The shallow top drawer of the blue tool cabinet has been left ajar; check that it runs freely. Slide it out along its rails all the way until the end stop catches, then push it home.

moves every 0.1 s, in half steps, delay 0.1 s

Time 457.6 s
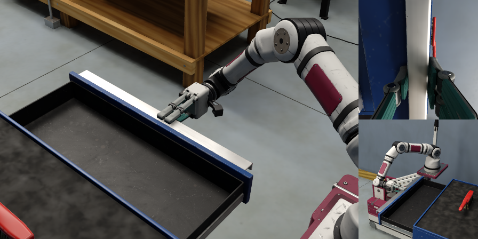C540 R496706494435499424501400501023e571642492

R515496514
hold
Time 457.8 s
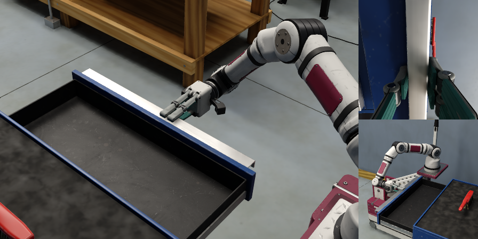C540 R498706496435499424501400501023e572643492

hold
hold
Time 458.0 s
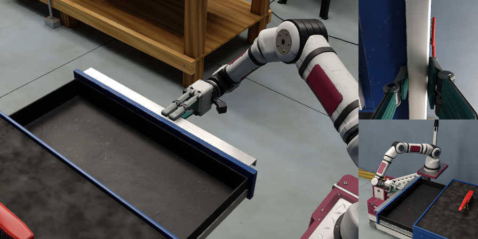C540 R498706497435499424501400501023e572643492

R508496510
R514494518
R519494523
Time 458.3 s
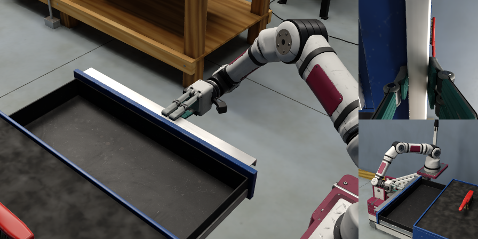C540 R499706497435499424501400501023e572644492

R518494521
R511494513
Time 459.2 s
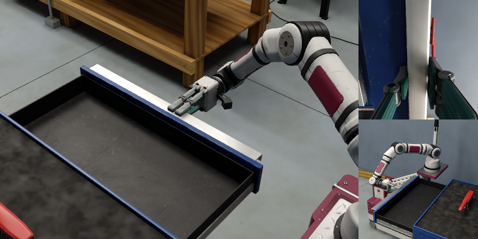C540 R503706502435499424501400501023e575646494

hold
R505496505
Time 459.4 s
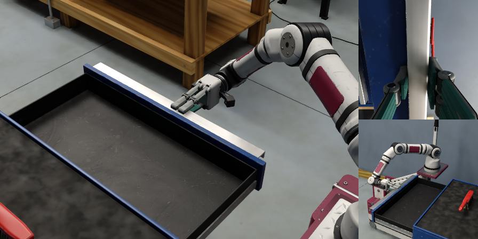C540 R505706505435499424501400501023e576647494

hold
hold
R508496510
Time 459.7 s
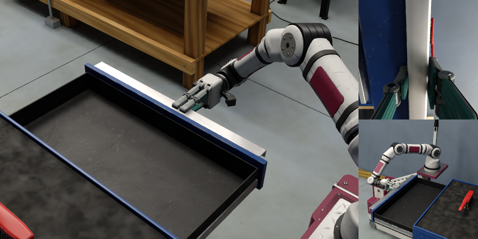C540 R505706505435499424501400501023e576647494

R514496518
R519496523
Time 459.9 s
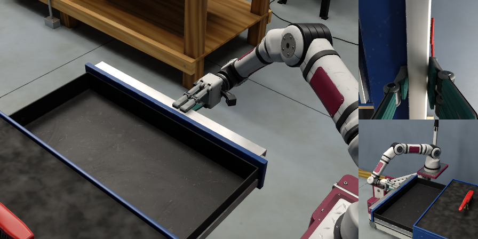C540 R506706506435499424501400501023e576647495

R517496523e517506506
R511496515e515502506
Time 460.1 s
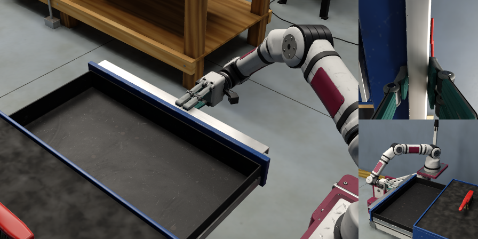C540 R508706508435499424501400501023e577648495

hold
R501496502
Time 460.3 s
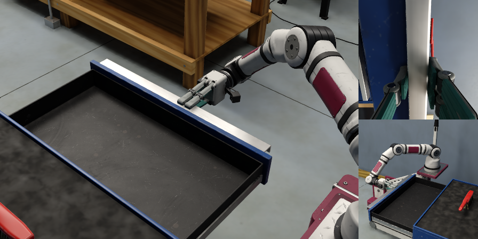C540 R509706509435499424501400501023e579650496

hold
R503496505
R510496511
R516496518
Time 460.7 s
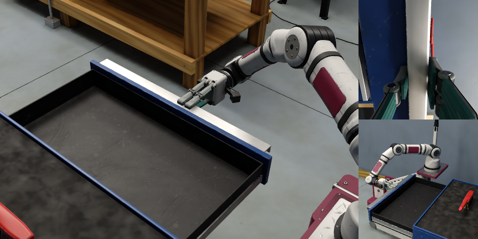C540 R509706509435499424501400501023e579650496

R521496524
R520496521e519508505
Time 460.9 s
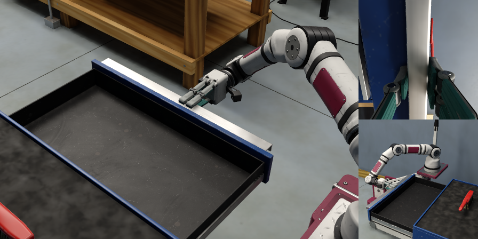C540 R510706511435499424501400501023e580650496

R513494514
hold
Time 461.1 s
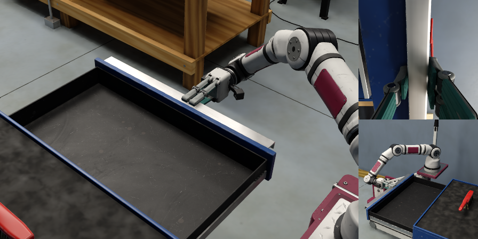C540 R512706513435499424501400501023e582652497

hold
R510494509
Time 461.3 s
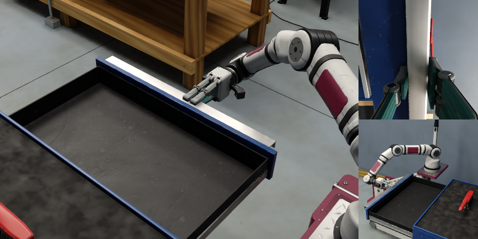C540 R513706513435499424501400501023e582653497

R519494515
R524494520
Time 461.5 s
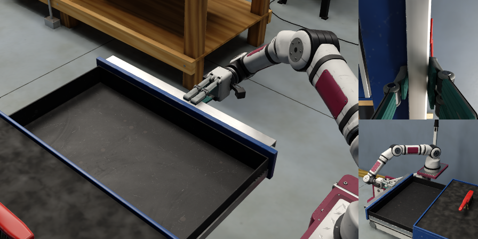C540 R513706514435499424501400501023e582653497

R529494526e521508507
R528494527
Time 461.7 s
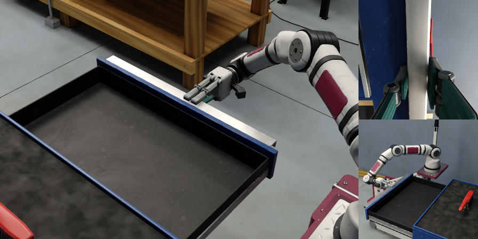C540 R513706514435498424501400501023e583653497

hold
hold
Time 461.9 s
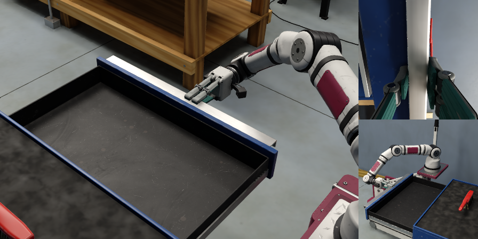C540 R514706515435498424501400501023e584654498

R522494520
hold
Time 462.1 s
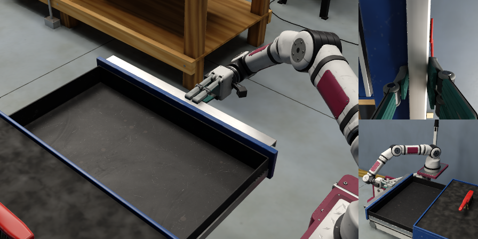C540 R514706515435499424500400501023e584654498

R518496513
R511496507
R503496497
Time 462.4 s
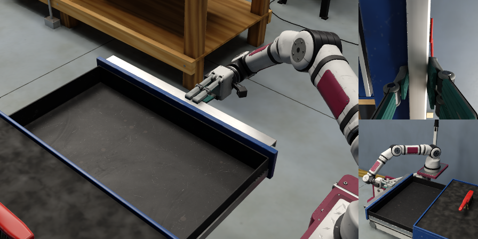C540 R514706515434499425500400501023e584654498

R493496488
R482496473
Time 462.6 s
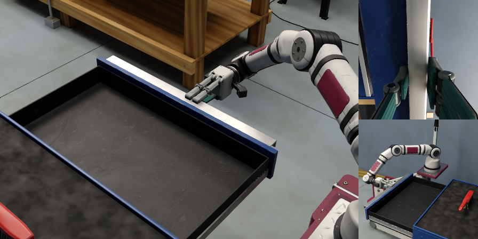C540 R514706515434499425500400501023e584653498

R470494462
R463494456
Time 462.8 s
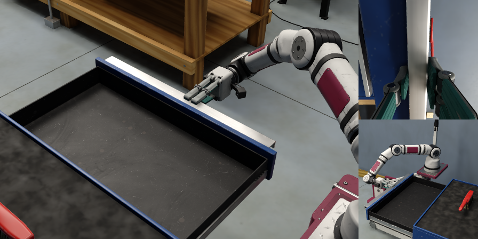C540 R513706513434499425500400501023e583652497

R459494455
R458494455
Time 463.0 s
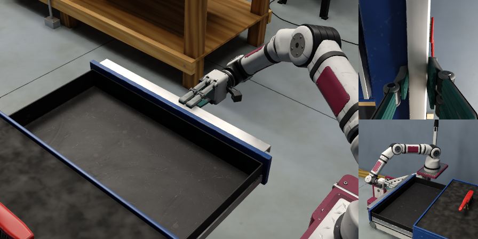C540 R509706509434499425500400501023e582649497

R458494455
R459492455
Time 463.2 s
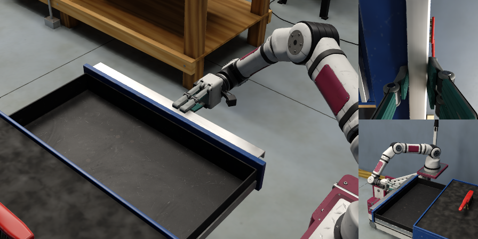C540 R505706504434499425500400501023e580647495

R459492455
R459492455
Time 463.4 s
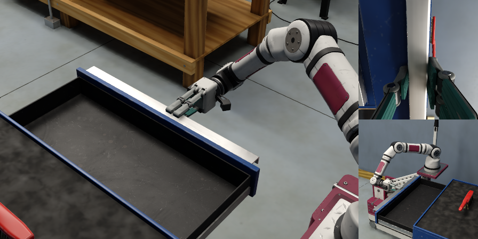C540 R500706499434499425500400501023e578644494

R460492453
R462492454
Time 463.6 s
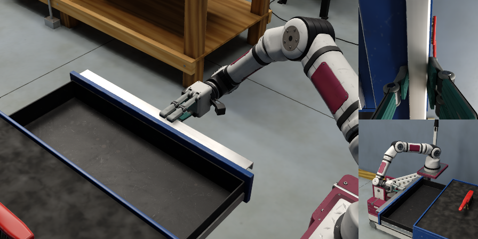C540 R496706494434499425500400501023e575643493

R461492456
R461492458
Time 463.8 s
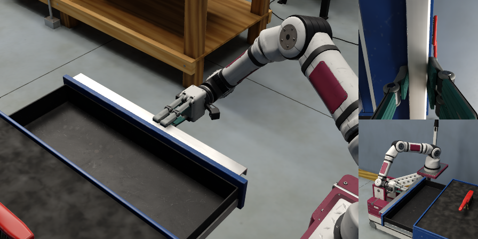C540 R492706489434500425500400501023e573641492

R461492458
R461490456
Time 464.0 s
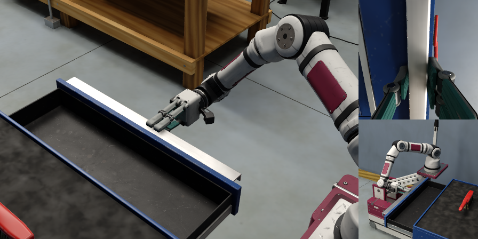C540 R488706485434500425500400501023e571640491

R463490458
R461490456
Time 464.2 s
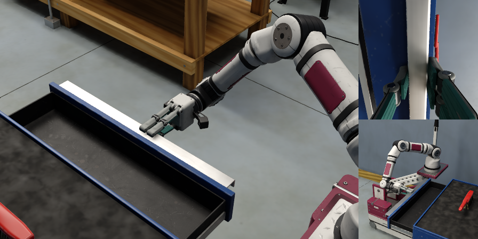C540 R484706480434500425500400501023e569639490

R459490455
R459490455
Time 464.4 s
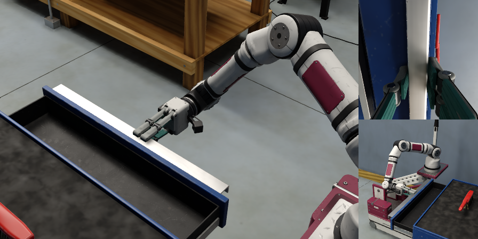C540 R480706476434500425500400500023e566638488

R461490456
R463490456
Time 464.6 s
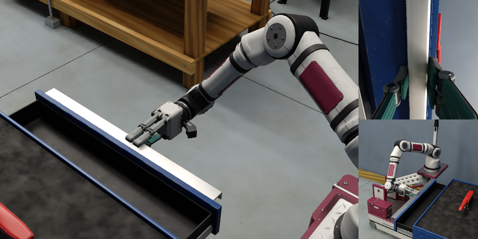C540 R476706471434500425500400500023e564638487

R464488454
R464488454
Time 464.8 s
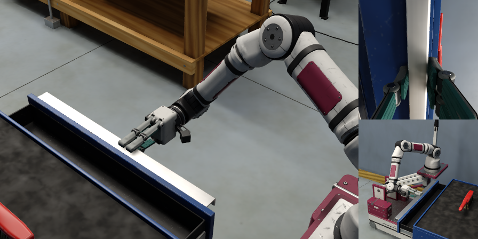C540 R472706466434500425500400500023e561637486

R464486452
R466488455
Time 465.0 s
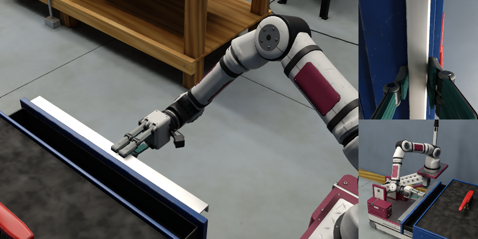C540 R468706462433500425500400500023e559637484

R467488457
R469488459
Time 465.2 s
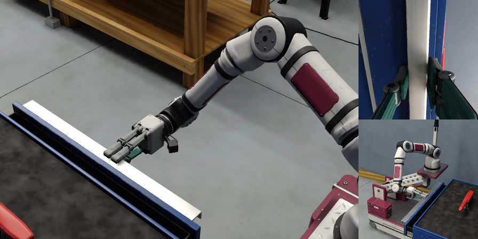C540 R464706457433500425500400500023e556637483

R474490465
R477490470
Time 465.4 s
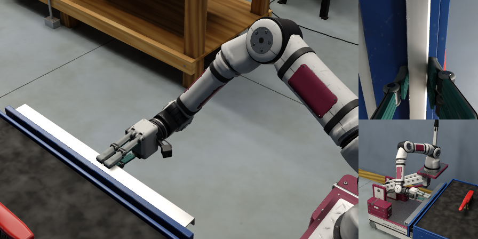C540 R460706453433500425500400500023e554637481

R480492472
R481492475
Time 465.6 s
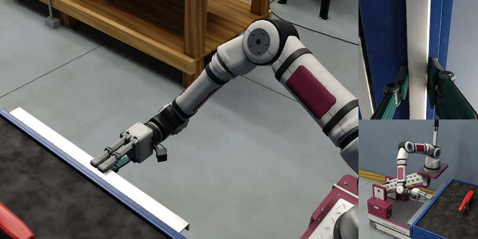C540 R458706450433500425500400500023e552637480

R484492480
R490492483
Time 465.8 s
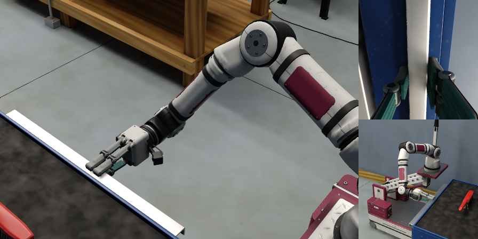C540 R455706447434500425500400500023e550638479

R491492487
R496492493
